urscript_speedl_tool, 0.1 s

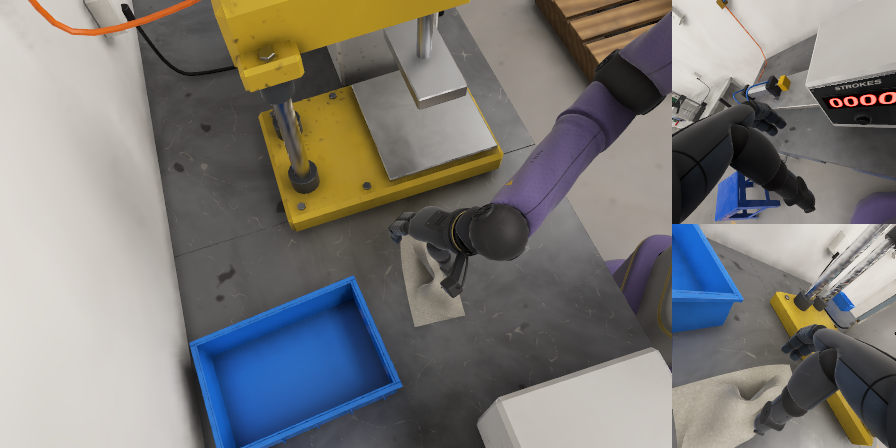R 53 801 354, 0 100 0, -72 0 69, 83, tips 16 -10 104, 26 90 107, 7 90 107. L 459 642 51, 3 100 7, 48 -8 88, 83, tips 17 11 104, 26 -92 107, 7 -92 107. Camera 868, -10 89 45, 99 11 0

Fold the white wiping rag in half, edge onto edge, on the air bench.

speedl(in_tool([0.004, -0.006, -0.007, 0.04, 0.02, 0.69]), a=5) # right
rq_move(0) # right
set_thumb([0.000, 0.000, 0.000]) # right
set_index([0.000, 0.000, 0.000]) # right
set_middle([0.000, 0.000, 0.000]) # right
speedl(in_tool([0.000, 0.000, 0.000, 0.00, 0.00, 0.00]), a=5) # left
rq_move(0) # left
set_thumb([0.000, 0.000, 0.000]) # left
set_index([0.000, 0.000, 0.000]) # left
set_middle([0.000, 0.000, 0.000]) # left
